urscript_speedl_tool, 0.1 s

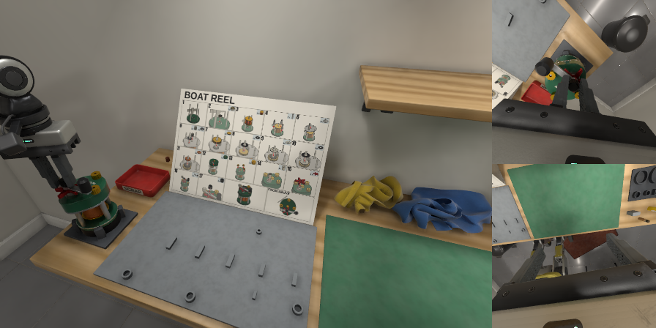R 396 119 159, 0 100 0, 97 0 -23, 110. L -376 313 380, 1 100 0, -99 1 -16, 19. Base. Head 13 36. Camera 481, 0 58 81, 100 0 0

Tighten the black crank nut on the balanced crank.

speedl(in_tool([0.000, 0.000, 0.000, 0.00, 0.00, 0.00]), a=5) # right
rq_move(0) # right
speedl(in_tool([0.000, 0.000, 0.000, 0.00, 0.00, 0.00]), a=5) # left
rq_move(255) # left
set_base([0.000, 0.000, 0.00])
set_head([0.00, 0.00])
